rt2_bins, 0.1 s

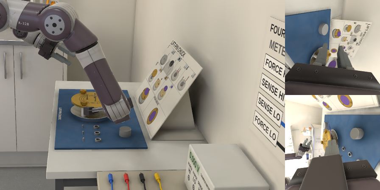R 555 -101 121, 15 91 -38, 32 -41 -85, 0. L 399 317 161, 86 -23 -45, 44 -11 89, 30. Base. Camera 384 -1352 642, 18 92 -35, 98 -16 8

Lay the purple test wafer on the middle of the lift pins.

0 123 137 128 133 130 114 255 128 128 128 128 128 128 174 128 128 128
